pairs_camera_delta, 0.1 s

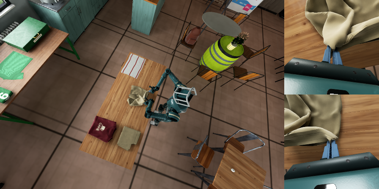R 127 -54 1997, -46 18 87, 22 -92 31, 3. L 41 136 1914, -47 18 86, 72 -49 49, 8. Base. Camera 2724, 15 -34 -93

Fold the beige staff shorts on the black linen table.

R: position x=+14 y=+15 z=+20 rotation rx=-0.9 ry=+2.2 rz=-0.9 grip=-1 | L: position x=+13 y=+16 z=+21 rotation rx=-0.9 ry=+2.2 rz=-0.9 grip=-3 | base forward=+0 left=+0 turn_left=+0.0
